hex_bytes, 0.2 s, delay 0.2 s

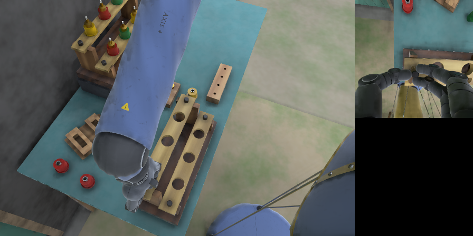R -82 751 206, 1 99 10, 37 -10 92, 4, tips 0 -16 158, 15 14 160, -15 8 159. Base. Camera 944, 2 86 50, 100 -2 0

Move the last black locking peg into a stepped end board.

7FA7F982C800800800FFF800800800800800800800800800800800800
